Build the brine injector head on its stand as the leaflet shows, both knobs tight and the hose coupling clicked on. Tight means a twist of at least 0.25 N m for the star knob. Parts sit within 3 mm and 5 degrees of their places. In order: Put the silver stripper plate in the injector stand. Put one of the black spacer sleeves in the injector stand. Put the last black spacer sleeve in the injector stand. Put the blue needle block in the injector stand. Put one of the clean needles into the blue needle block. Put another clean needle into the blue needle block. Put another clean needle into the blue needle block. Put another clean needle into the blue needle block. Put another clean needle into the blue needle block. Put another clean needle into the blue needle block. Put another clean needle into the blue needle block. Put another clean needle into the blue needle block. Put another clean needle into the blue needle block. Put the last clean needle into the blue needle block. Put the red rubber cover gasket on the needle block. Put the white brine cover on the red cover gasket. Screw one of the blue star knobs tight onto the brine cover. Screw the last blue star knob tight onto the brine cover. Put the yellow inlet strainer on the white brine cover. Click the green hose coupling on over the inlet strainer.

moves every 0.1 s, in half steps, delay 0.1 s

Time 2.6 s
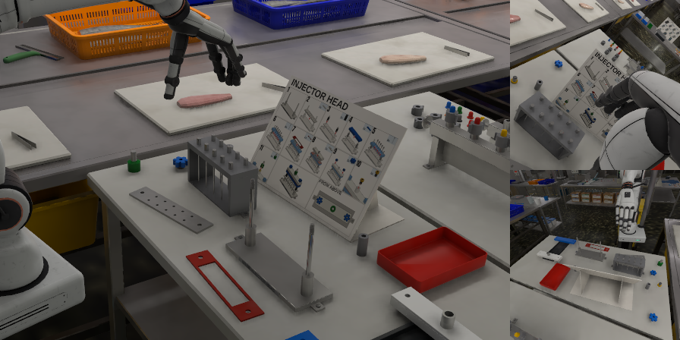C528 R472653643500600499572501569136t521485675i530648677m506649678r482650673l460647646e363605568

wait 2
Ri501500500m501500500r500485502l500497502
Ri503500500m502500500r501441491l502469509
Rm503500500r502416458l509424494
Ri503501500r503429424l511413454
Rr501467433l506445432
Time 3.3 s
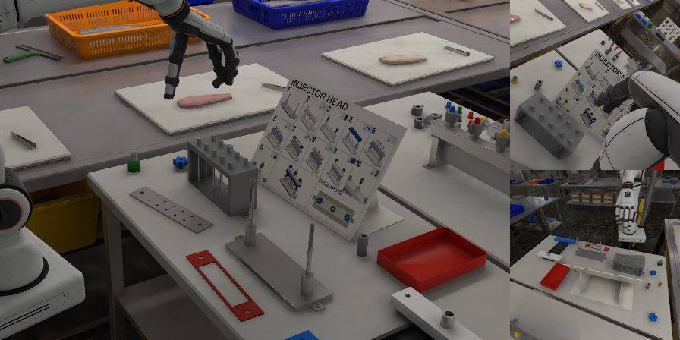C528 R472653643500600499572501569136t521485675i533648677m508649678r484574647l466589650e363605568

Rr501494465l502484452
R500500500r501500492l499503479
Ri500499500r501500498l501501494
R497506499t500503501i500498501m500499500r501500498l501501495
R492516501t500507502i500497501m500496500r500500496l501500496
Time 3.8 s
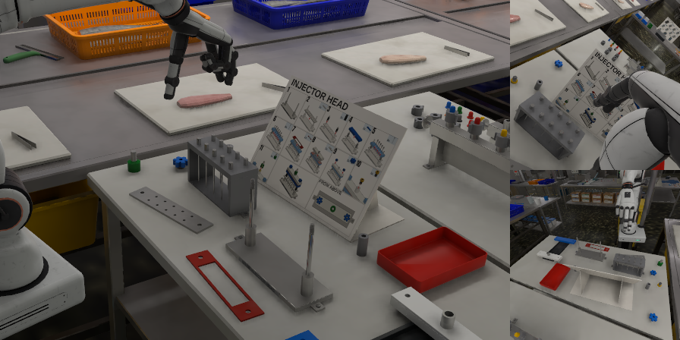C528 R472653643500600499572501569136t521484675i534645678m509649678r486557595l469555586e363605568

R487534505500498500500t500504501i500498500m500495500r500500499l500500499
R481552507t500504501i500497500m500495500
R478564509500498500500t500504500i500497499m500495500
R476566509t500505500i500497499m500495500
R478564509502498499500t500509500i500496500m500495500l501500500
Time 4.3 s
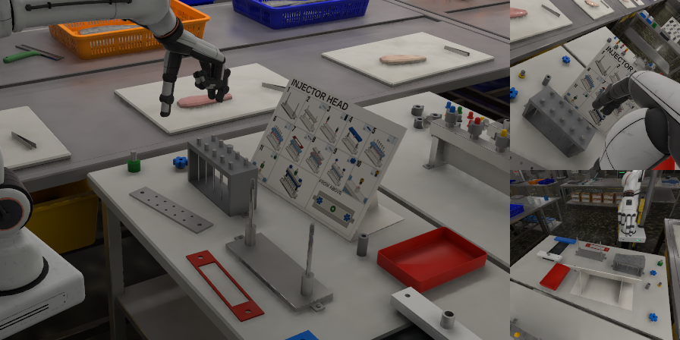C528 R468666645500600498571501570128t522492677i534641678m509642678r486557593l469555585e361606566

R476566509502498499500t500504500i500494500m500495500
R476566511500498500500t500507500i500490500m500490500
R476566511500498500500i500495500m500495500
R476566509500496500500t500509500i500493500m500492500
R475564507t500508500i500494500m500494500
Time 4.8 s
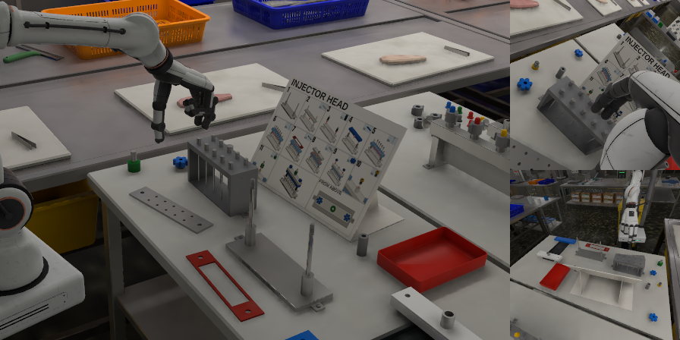C528 R461684648500600498570501572108t522502677i533631678m509632678r486557593l470555585e359606563

R476564505502498499500t500510500i500489500m500489500
R476564505t500501500i500499500m500498500
R480556503500498500500t500509500i500495500m500495500r500501498l500501497
R488538502t500501500i500496500m500496500r500501501l500501500
R494522500t500502500i500495500l500500501
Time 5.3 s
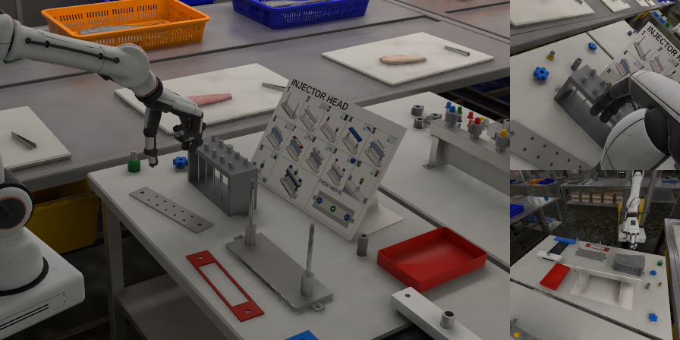C528 R455701650500600498568501573088t522513677i533622678m508623678r486557592l470556583e359606562

R497508499t500502500i500496500m500495500l500499501
Rt500509499i500496500m500496499r500500498l501500499
Rt500500499i500498500m501498500r500499500l501500500
Rt500503500i500498500m500497500l501500500
Rt500497500i500501500m500500501r500500501l500500501
R500502500
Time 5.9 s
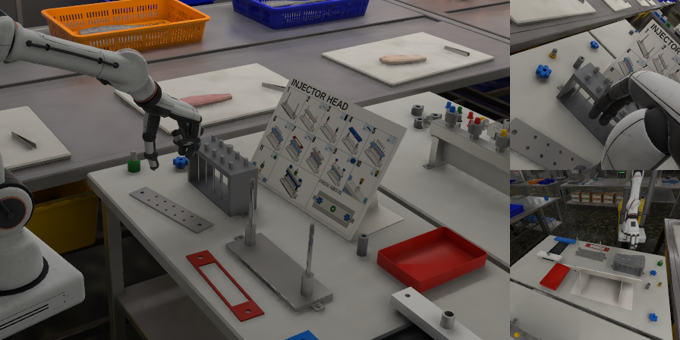C528 R455703650500600498568501573077t522517677i533616678m509616678r486556594l470555585e359606562

R500510500i500501500m500501500
R497524499t500501500i500499500m500499500
R497542499m500499500
R496556500t500501500i501500500
R498558501t500505500i500498500m500498500r500500499l500500499
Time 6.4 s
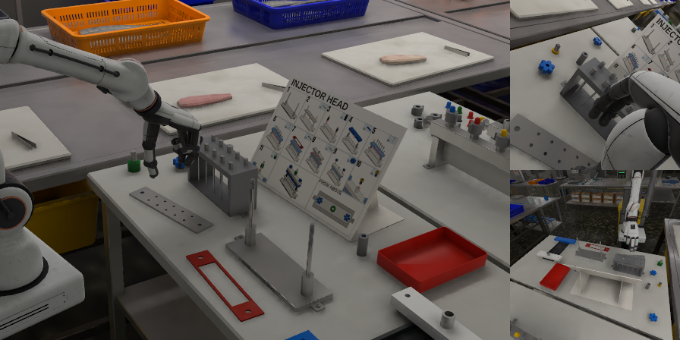C528 R454710650500600498568502573077t522517677i533616678m509615678r486557594l470556585e361606564

R496558501502500499500t500502500r499500500
R496558501t500504500m500498499r500500499
R496560500t499500500i500498500m500499500r500500501l501500500
R497560499t500503500m500498500r500500499
R500556500t499500500i500499500m501500500r500500501
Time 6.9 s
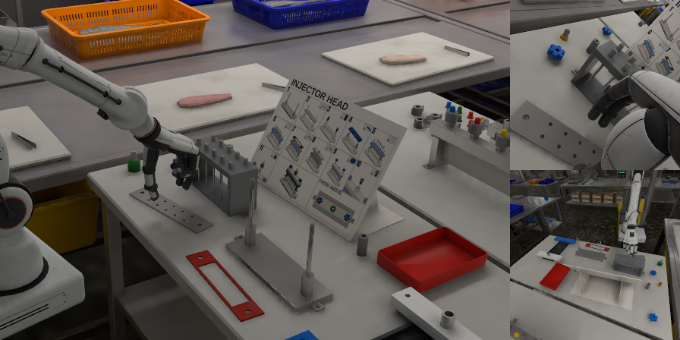C528 R454726651500600498568501573071t522521677i534613678m509613678r486557594l470556584e368604569

R500542500i500499500
R500528500t500499500
R499512498
Rm499499500
hold
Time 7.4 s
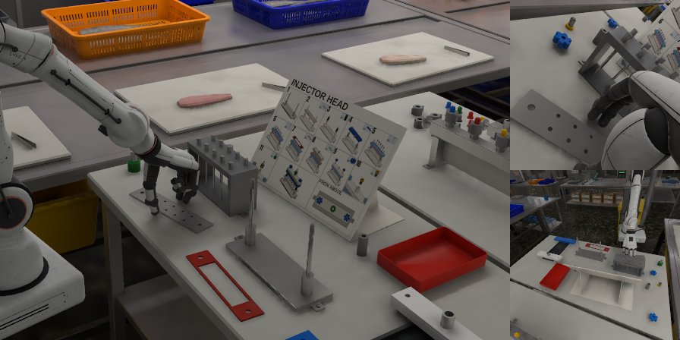C528 R454735651500600499568501573071t521521677i534612678m510613678r486557594l470556584e374604574

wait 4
R499500498
R499504498
R500506496
R500506496
R501504497
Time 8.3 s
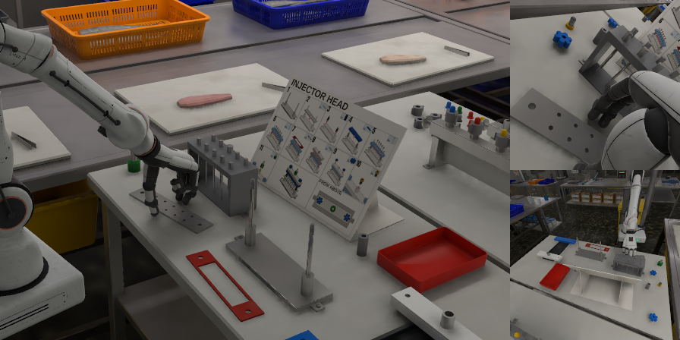C528 R454736650500600499568501573070t521521677i534612678m509612678r486557594l470556584e374604574

R499504498
R499504498
hold
Rt499500500
hold
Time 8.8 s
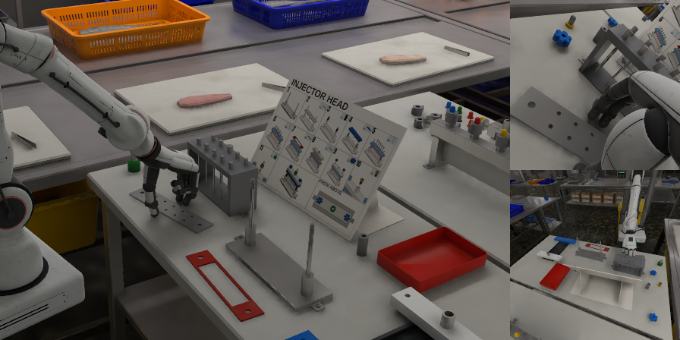C528 R454736650500600499568501573071t522521676i534612678m509612678r486557594l470556584e375604574

hold
hold
Rm501501500
hold
hold
hold
Rm500500501
hold
Rt498500501
hold
Rt498500500m499500500
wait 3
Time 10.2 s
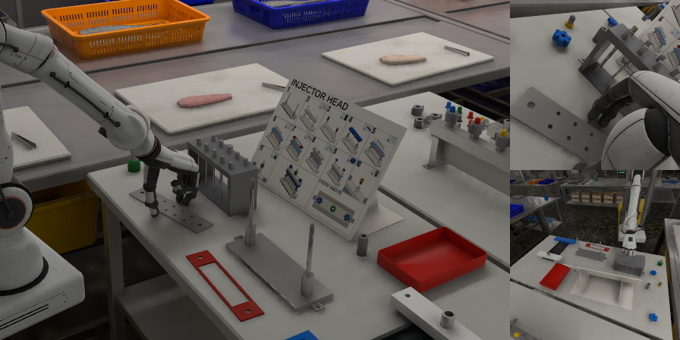C528 R454736650500600499568501573070t522521677i534612678m509612678r486557594l470556584e375604574

Rt498499500
hold
Rm500501500
hold
hold
hold
Rt497499500
Ri500501500
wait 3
Rt498499500
hold
Rm501500501
Rt499499500
hold
Rt499500500
Rt500502500i500498500m500498500
Rt500505500i500495500m500495500
Rt501505500
Ri500495500m500495500
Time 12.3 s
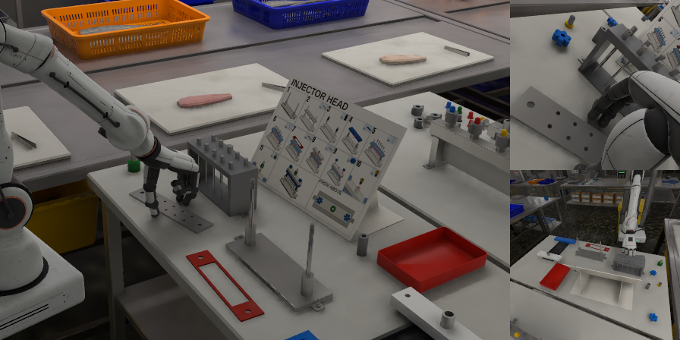C528 R454736650500600499568501573070t521520677i534611678m509611678r486557594l470556584e375604574

Rt501505500i500495500m500495500
Ri500495500m500495500
Rt501500500i500495500m500495500
Ri500499500m500495500
R496498501t500502500m499500500
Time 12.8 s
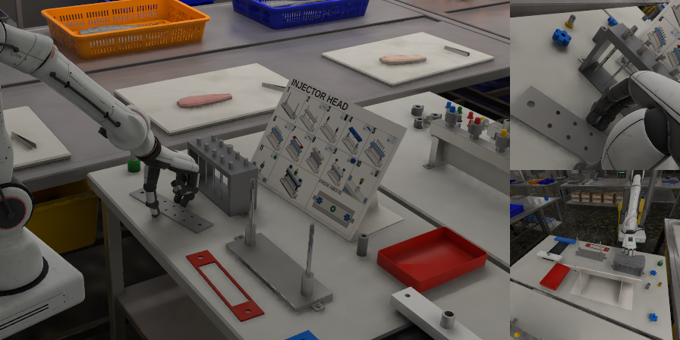C528 R454736650500600499568501573061t521522677i534604678m509604678r486557594l470556584e375604574

R496490500t500508499i500497499m499498499r500500498l500500499
R497484499r500501497l500500498
R499482498t500507499i500496499m500496499r500501496l500500497
R500480500t500506500i500497500m500496500r500501497l500501497
R500480500t500502501i500498501m500498501r500500503l500500502
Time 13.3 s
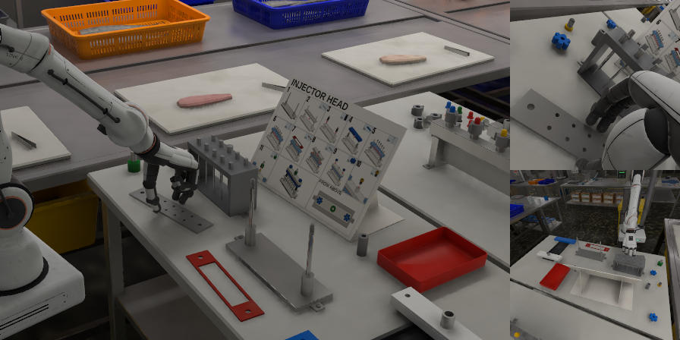C528 R453733650500600499568501573051t521529676i534600677m508601677r486558591l470556582e372604572

R500488500t500502501i500498501m500497501
Rt500503501i500497501m500496501
Rt500505500i500495500m500495500
Rt500505500i500494500m500495500
Rt500506500i500494500m500494500
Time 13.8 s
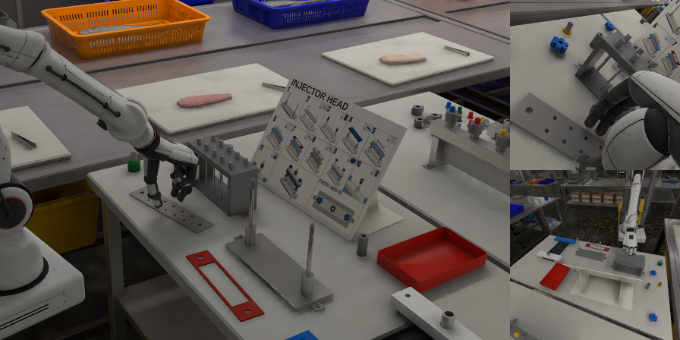C528 R453731650500600499568501573040t522534677i534596678m509595678r486558594l469556584e371604571

Ri500494500m500495500
Rt500505500i500494500m500495500
Rt499505500i500494500m500495500
Rt499505500i500494500m500495500
Rt500505500i500494500m500495500
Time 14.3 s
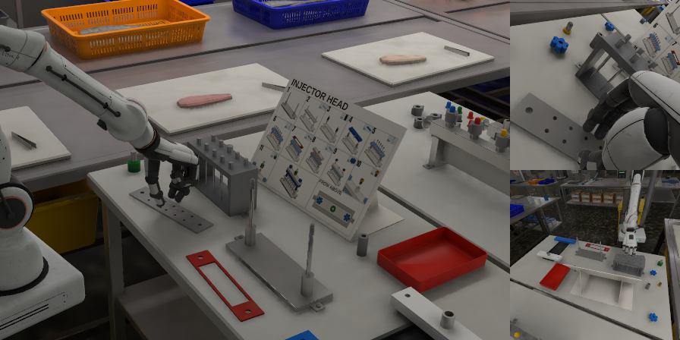C528 R454731650500600499568501573024t522542677i534586678m508587678r486558594l469556584e371604571

Rt500506500i500494500m500494500
Rt500506500i500494500m500495500
Rt500498500i500508500m500507500
Rt500490500i500514500m500515500
Rt500484500i500520500m500518500
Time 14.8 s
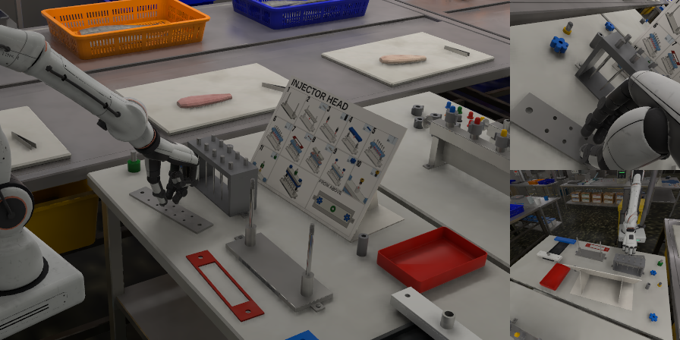C528 R453731650500600499568501573010t521549677i534579679m508581678r486558594l469556584e371604571

Rt500482500i500516500m500518500
Rt500484500i500517500m500516500
hold
hold
hold
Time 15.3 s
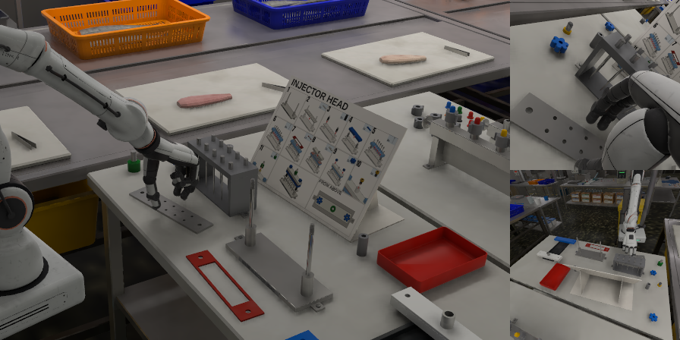C528 R453731650500600499568501573061t521526677i534608679m509608678r486558594l469556584e371604571

hold
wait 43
R499502498
R502506499
R502510499499500503500
R502514499
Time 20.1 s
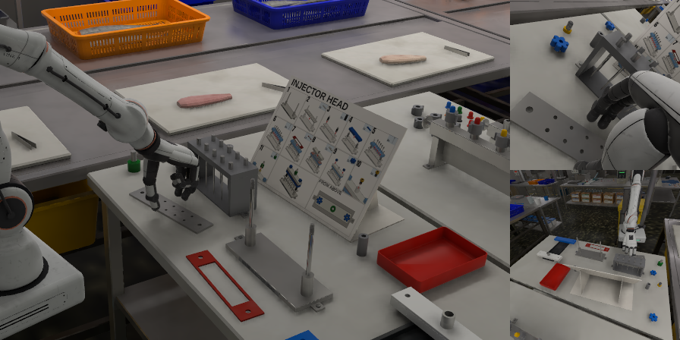C528 R454732650500600499568501573064t521524677i534609679m509610678r486558594l469556584e371604572

R502516499498500501500
R502516499498500501500
R503512501
R500506500
R500502500498500501500
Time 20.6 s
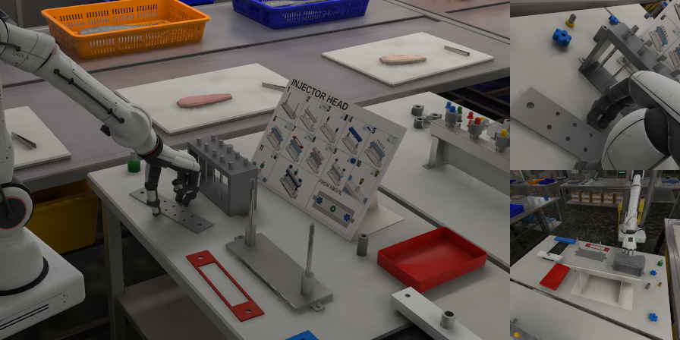C528 R454736650498600497568503573064t521524677i534609678m509610678r486558594l469556584e375604575

hold
hold
Ri500501500
Rt500505500i500497500m500497500
Rt500507500i500494500m500495500
Rm500495500
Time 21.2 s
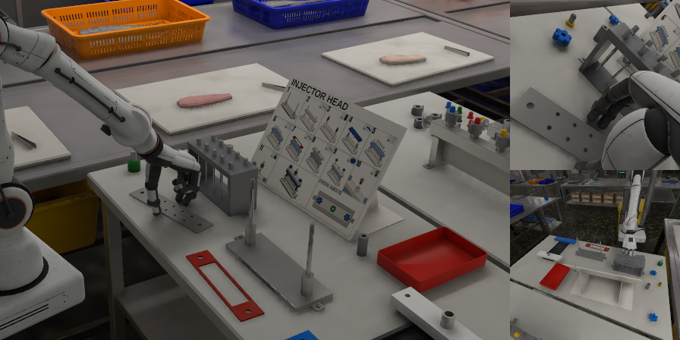C528 R454736650498600497568503573061t521526677i534608678m509608678r486558594l469556584e375604575

Rt500505500i500494500m500495500
Rt500505500i500494500m500495500
Ri500494500m500495500
Rt500500499i500493500m500495500
Rt500505499i499496499m500498499r500500499
Rt500507499i499496499m500498499r500500497l501500498
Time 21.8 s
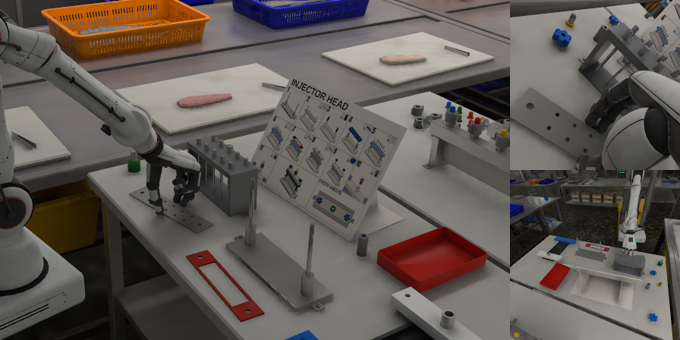C528 R454736651498600497568503573046t521533677i534600679m508600678r486558594l469556584e375604575

Rt500508499i499496499m500497499r500500496l501500497
hold
Rr500500498
R497504497l500500499
hold
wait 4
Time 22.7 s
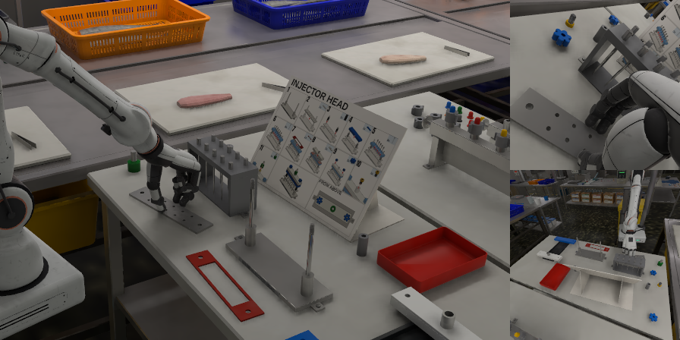C528 R454735651498600497568503573038t521539676i533598678m509599678r486557590l470556581e375604575

hold
R497500497
R497498497
R497496497i500497499r500501499
R499494496t500503499i500497499m500498499l500501499
R499492498m500497499r499501498
R500490500t500503500i500498500l501501499
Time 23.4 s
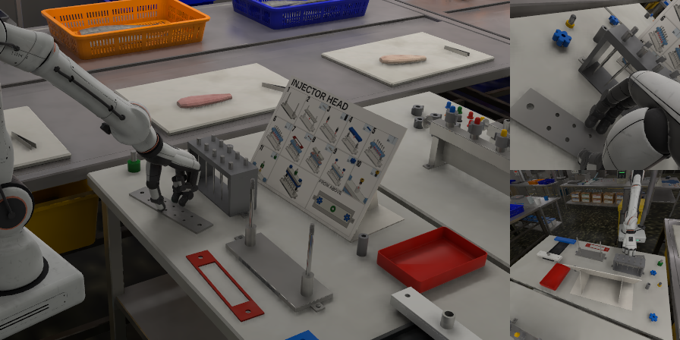C528 R454735650498600497568504573035t522541675i533595677m509599678r486558589l470556581e375604574

Rt501504500i500497500m500496500r500500498l501500499
Rt501505499i500496499m500497499l501500498
Rt500498502i500498501m500498501r500499506l500498505
Rt499498502i500498501m500497501
Rt499499502l500499505
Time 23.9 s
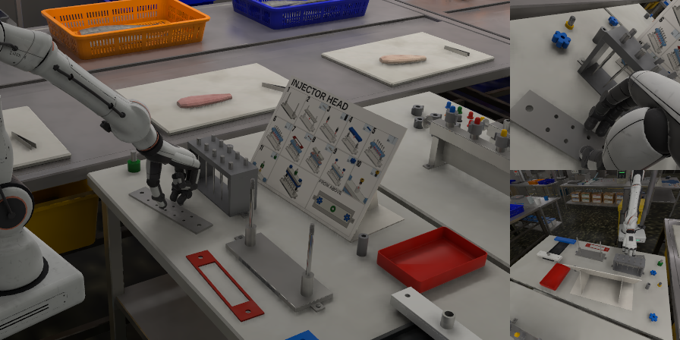C528 R454734650498600496568504573025t522546675i533591677m508593677r486558588l470556580e374604574

Rt500504500i500495500m500496500
Rt500506500i500495500m500495500
Rt500505500i500495500
Rt500504500i500495500m500496500
Rt500505500i500495500m501495500
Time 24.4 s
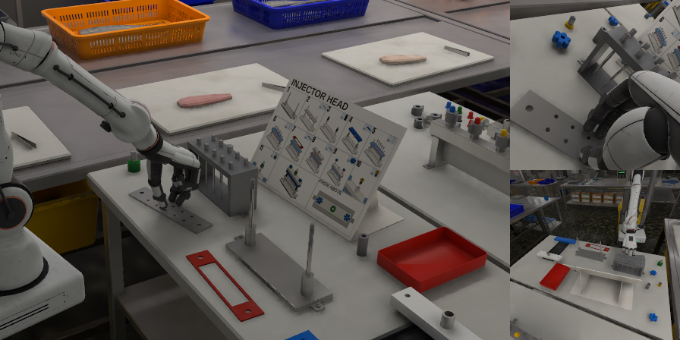C528 R454734650498600496568504573017t522548677i533586678m508587678r486557594l469555585e374604574

Rt500505500i500495500
Rt500505500i500494500m500495500
Rt500505500i500494500m500495500
Rt499504500i500495500m500495500
Rt499498501i501505502m500495498
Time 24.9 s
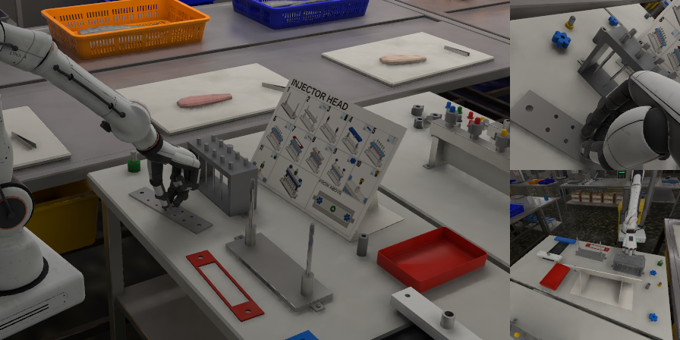C528 R454734650498600496568504573002t522555677i533578678m509580678r486557594l469555585e374604574

Rt499477504i501528505m498485483
Rt499452503i497550503m498478457
Rt501440499i490558497m499484444
Rt502458497m502499449
Rt501472495i492524494
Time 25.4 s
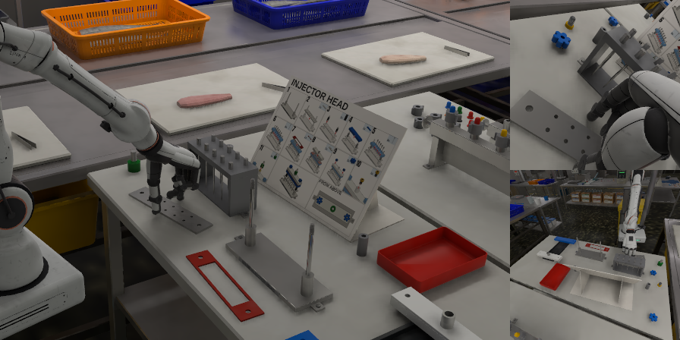C528 R454733650498600496568504573055t521513681i531624682m507555635r486557594l469555585e374604574

Rt500487497i496510497
Ri497505498m500502497
Rt499501500i498496501
Rt500509501i499487502
Rt500514501i500483501
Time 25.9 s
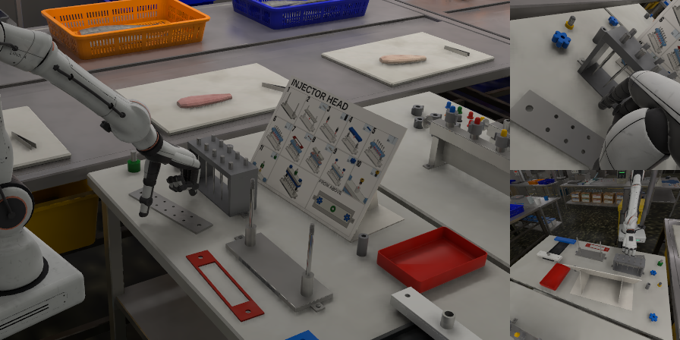C528 R454734650498600496568504573097t522486676i522647677m509562606r486557594l469555585e374604574

Rt500513500i500487500
Rt500511500i500490500
Rt500511500i500489500
Rt500513500i500487500
Rt500511500i500489500
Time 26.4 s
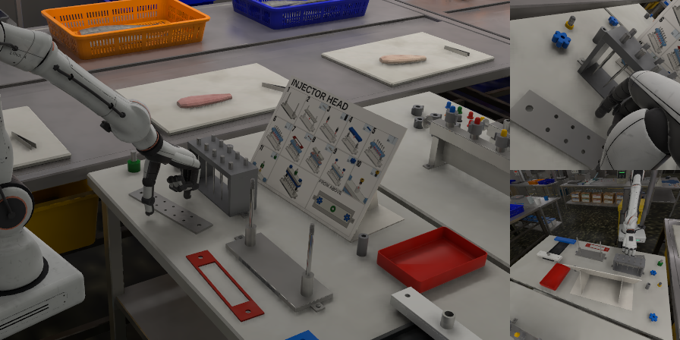C528 R454734650498600496568504573067t522505677i521625678m509562606r486557594l469555585e374604574

Rt500510500i500488491
Rt500509496i500495497
Rt500509491i500496493
Rt500504499i500495498m500500499r500500499l501500499
Rt500495504i500500499m500500499r500500501l501500500
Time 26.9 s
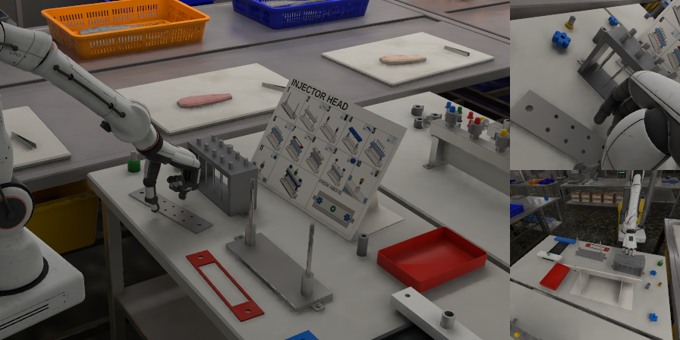C528 R454734650498600496568504573042t522523673i521610673m509562606r486557594l469555585e374604574

Rt500496505i500501498m500499500r500500501
Rt500502497m500500501r500500501
Rt500504496
Rt500505493i500499500
Rt499500496i499500500
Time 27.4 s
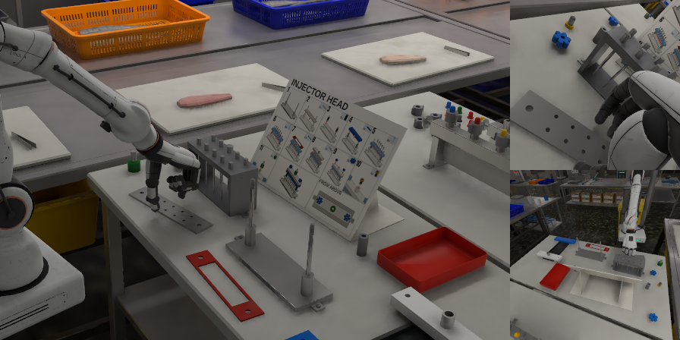C528 R454734650498600496568504573040t522523673i522608669m509562606r486557594l470555585e374604574

Rt498500497
Rt500500498
Rt500501499
Ri501500500
hold
Rt500500499i500499499
R499500498
R499502498502500499500t500500498i500499498
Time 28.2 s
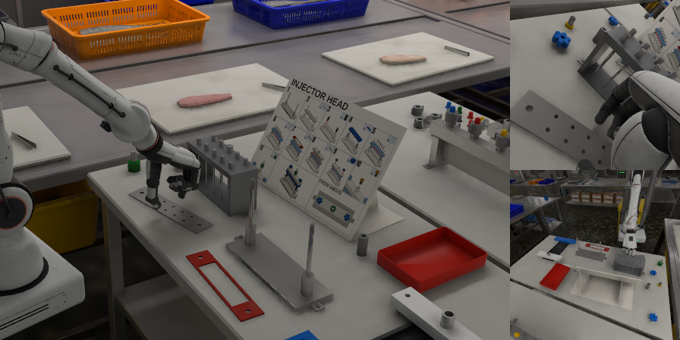C528 R454734650498600496568504573038t521526667i521607668m509562606r486557594l470555585e374604574

R499504498t500502500i500498500m500500499r500500499
R497506499502500499500t500500499i500500499
R497508499501500497500t500501499i500499500
R497508499501500497500t501505499i501496499m500500498r500500498l500501498
R497508499502500499500t501502495i501498495m500500501r500500501l500501500
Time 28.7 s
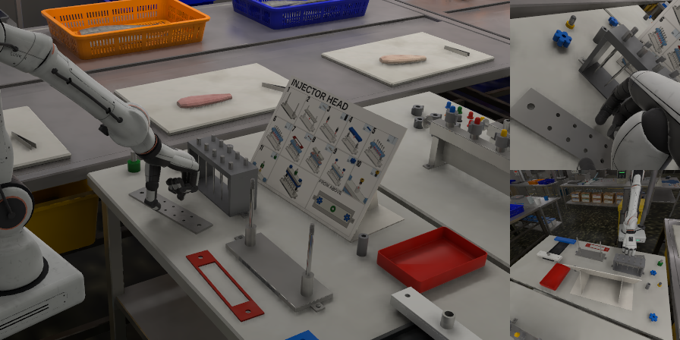C528 R453735650499600498568502573036t521527666i521606667m509562605r486557593l470555585e374604574

R500504500502500499500t500503500i500498500m500500499r500500499l500500499
R500502500t500497499i500503499m500500501r500500501l500500501
Rt500499500i500500499
Rt501505498i501495497m500500498r500500498l501500498
Rt500500499i500501500m500500501r500500501l501500501
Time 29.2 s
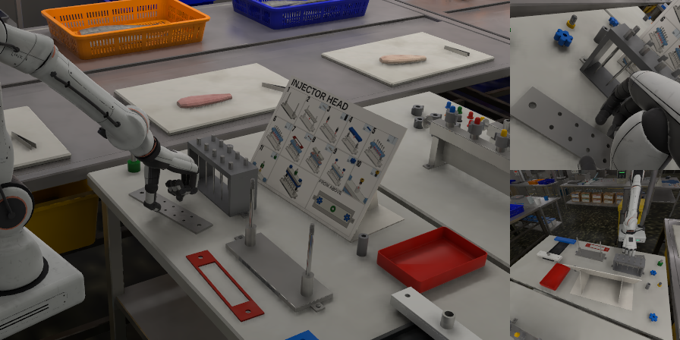C528 R453736650500600498568501573033t522529663i522604664m509562605r486557593l469556584e375604574

Rt500499498i500502499m500500501r500500501
hold
hold
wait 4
R499502498
R499506498
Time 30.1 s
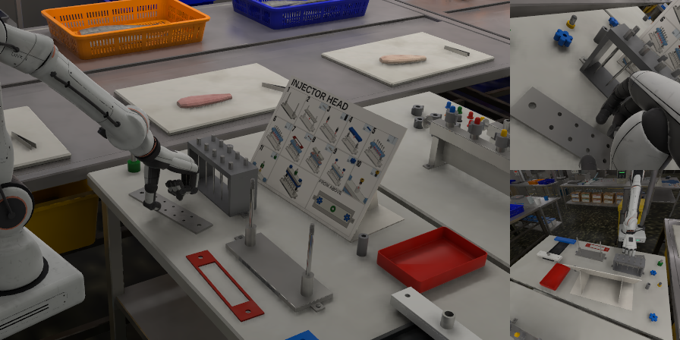C528 R453736650500600498568501573033t522529661i522605662m509562606r486557594l470556585e375604574

R500510500
R500512500
R499512498
R499508496
R499504498
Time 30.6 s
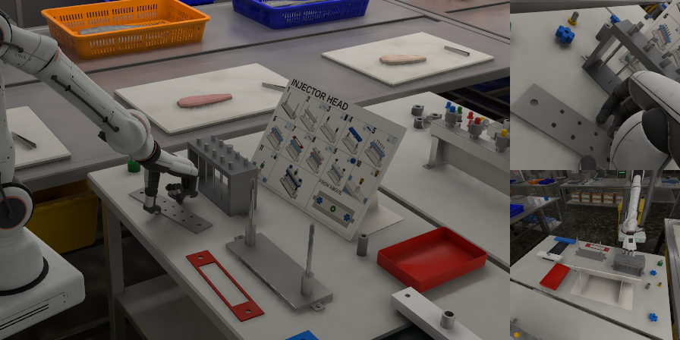C528 R453739650500600498568501573034t522529661i522605662m509562606r486557594l470556585e377604576

hold
hold
hold
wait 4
R500502500
R500504500t501502495i501497495
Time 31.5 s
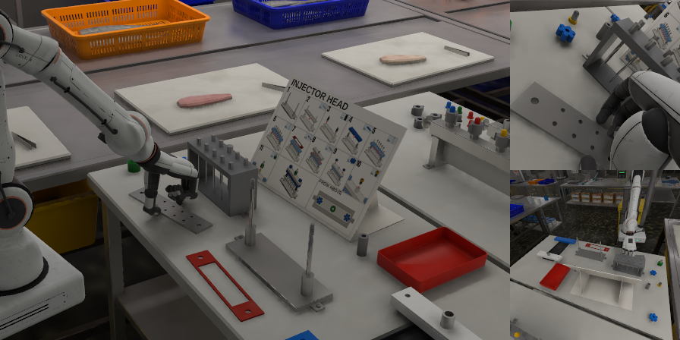C528 R453740650500600498568501573034t522529661i522605662m509562606r486557594l470556585e377604576

Rt501505494i501495494
R500504500i501495495
Rt501503498i500501502
R497502499t500498503i500499500
Rt499500503i500497499m500500499r500500498l500500499
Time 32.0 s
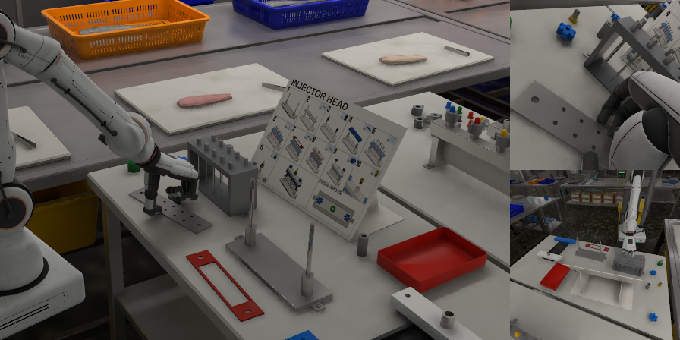C528 R453741650500600498568501573028t523532655i523601657m509562606r486557594l470556585e378604577

Rt500502502i501495497m500500495r500500496l500500496
R499500498r500500496l501500496
Rt501504499m500500495r500500496l501501496
Rm500500496r500500496l501501496
Rm500500496r500500496
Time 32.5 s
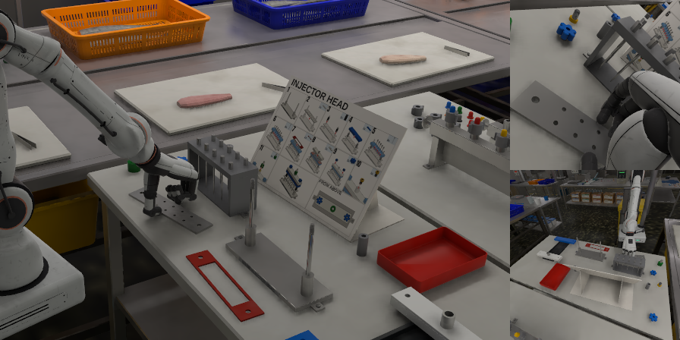C528 R453741650500600498568501573029t523532658i523601657m509562600r486557590l470556581e378604577

Rm500500496r500501497l500501497
hold
Rt500503499r499502498
hold
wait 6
R500502500
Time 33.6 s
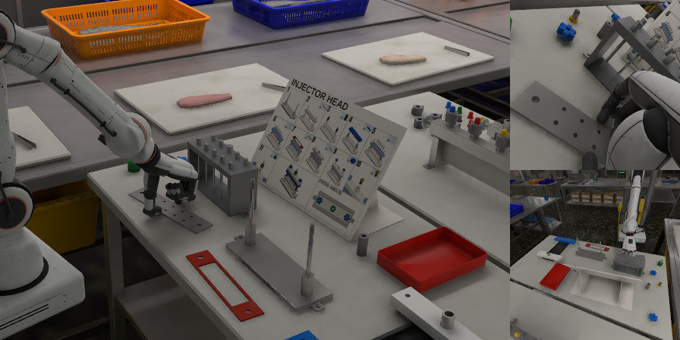C528 R453741650500600498568501573028t523532657i523602657m509562595r486559585l469558577e378604577

R500504500
R499504498
R499504498
hold
hold
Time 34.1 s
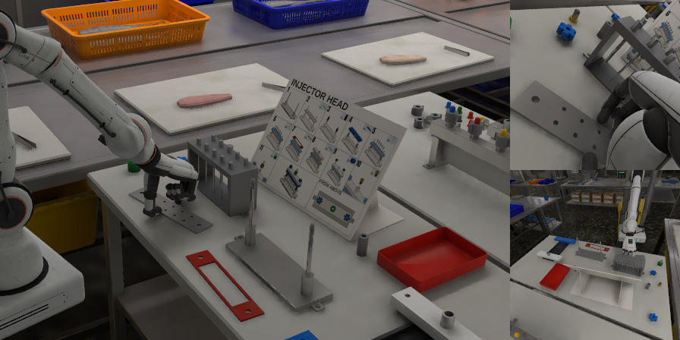C528 R453741650500600499568501573029t523532657i523601656m509562595r486559585l469558577e378604577

Ri500497500
hold
R499500498m500500501r500500501l501499501
R499498498m500500502
R499492498r500500502
R499488498l500500501
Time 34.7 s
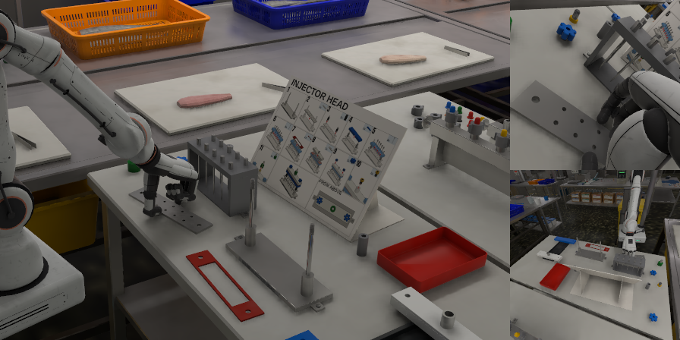C528 R453741650500600499568501573028t523532657i523602657m509562597r486559586l470557577e378604577

R500484500i501495499
R501482502t501504499r500500499
Rt501504497i501495499m500500499l501500499
R502496499t501504496i501496498m500500498r500501498l501501498
Rt500500499i500496501m500500509r500499508l501499507
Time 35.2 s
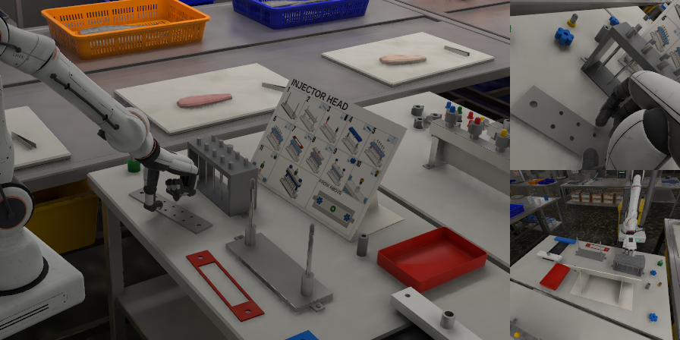C528 R453738650500600499568501573020t524537655i524595656m509562597r486558586l469557578e376604575

R499498498t500503500i500497501
Ri500497501m500500508
Rt501504500i501495500
Rt500503500
Rt500503500i500495500
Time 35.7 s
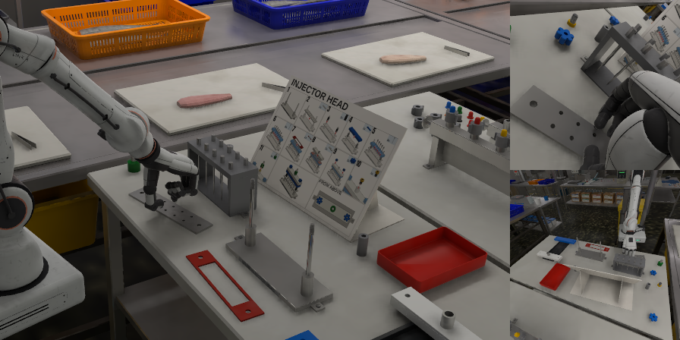C528 R453738650500600499568501573013t524541654i525590656m509562605r486557594l470556585e375604575

Rt500503500i500495500
Rt500503500i500495500
Rt500503500i500495500
Rt500504500i501495500
Rt500504500i501495500
